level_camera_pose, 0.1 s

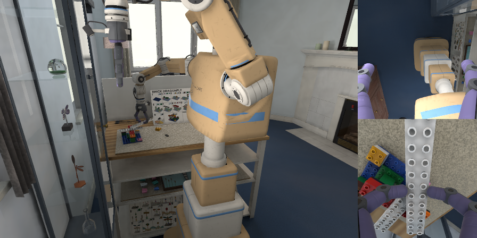R -255 521 1295, 0 100 0, 81 0 -58, 25, tips 0 -21 130, 0 20 130. L -171 95 598, -4 100 -1, -24 0 97, 126, tips 0 75 146, 0 -74 147. Base. Camera 641, 0 35 94, 100 1 0
R436630574500600500581500442025t500500500i500500500 L457524399496600499476500597126t500500500i500500500 B500500500

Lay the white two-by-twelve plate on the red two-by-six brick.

R431629575500600501570500429010t500505497i500491496
